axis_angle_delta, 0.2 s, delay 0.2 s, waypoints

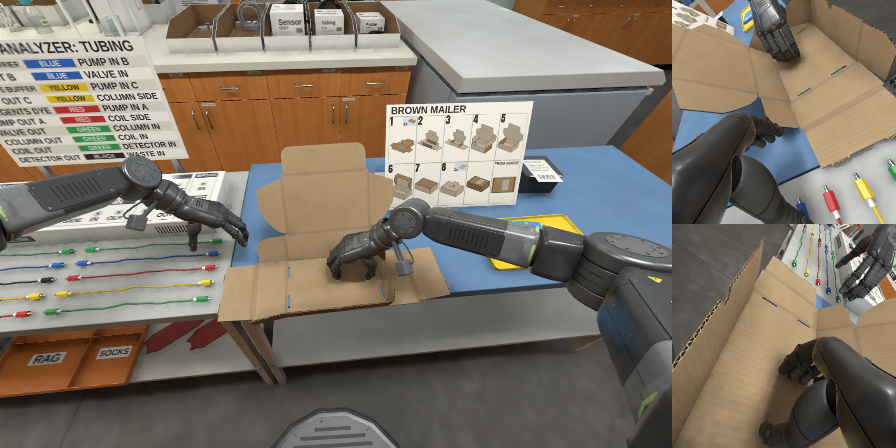R 445 -62 817, 0 1 -100, 11 99 1, 59, tips 16 7 124, 21 82 125, 4 82 125, -12 83 122, -27 86 109. L 513 262 871, -5 2 -100, -14 99 3, 96, tips 15 12 123, 21 -106 124, 4 -106 125, -12 -107 122, -28 -103 103. Base. Head -3 46. Camera 84 -3 1399, 67 -4 -74, -5 -100 0

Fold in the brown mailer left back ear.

right position: -0.1 -0.2 -1.2; rotation: 0.61 0.68 0.41 0.3; gripper: 4.5; thumb: -0.1 0.9 0.0; index: 0.0 -0.3 0.0; middle: 0.0 -0.1 0.0; ring: 0.0 0.1 0.0; little: 0.0 0.0 0.0
left position: 0.2 0.0 -0.1; rotation: 0.08 -0.25 0.96 0.7; thumb: 0.0 -0.1 0.0; middle: 0.0 0.0 0.0; ring: 0.0 0.0 0.0; little: 0.0 -0.1 -0.1
base: 0.0 0.0 0.0
head: -0.1 -0.1
